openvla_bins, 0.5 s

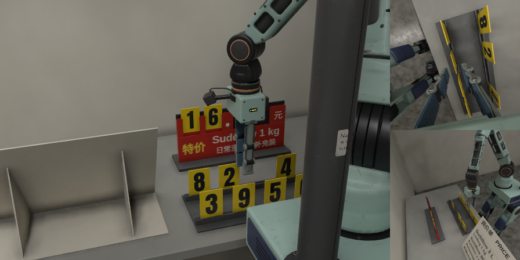R 120 77 1012, 3 91 41, -25 -39 89, 32. Base. Camera 634, -4 -91 -40

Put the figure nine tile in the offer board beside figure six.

129 144 133 130 128 128 59 128 128 128
